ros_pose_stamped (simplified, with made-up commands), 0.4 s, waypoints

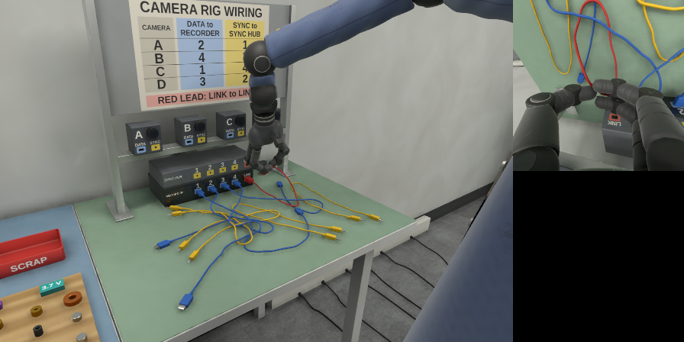R 899 -239 894, 21 -23 -95, 15 97 -21, 0, tips 0 -14 162, 15 1 157, -15 5 159. Base. Camera 63 336 1296, 78 -50 -38, -53 -85 2
pose: {position: {x: 0.8990, y: -0.2393, z: 0.8937}, orientation: {x: 0.061, y: 0.985, z: -0.111, w: 0.114}}
gripper: {position: 0.0000}
thumb: {thumb_x: 0.0000, thumb_y: -0.0144, thumb_z: 0.1618}
index: {index_x: 0.0152, index_y: 0.0008, index_z: 0.1569}
middle: {middle_x: -0.0152, middle_y: 0.0053, middle_z: 0.1587}
base: {forward: 0.0000, left: 0.0000, turn_left: 0.000}

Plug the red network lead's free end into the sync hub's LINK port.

pose: {position: {x: 0.8931, y: -0.2612, z: 0.8647}, orientation: {x: 0.122, y: 0.987, z: -0.055, w: 0.089}}
thumb: {thumb_x: 0.0000, thumb_y: -0.0080, thumb_z: 0.1567}
index: {index_x: 0.0152, index_y: -0.0007, index_z: 0.1581}
middle: {middle_x: -0.0152, middle_y: 0.0054, middle_z: 0.1586}
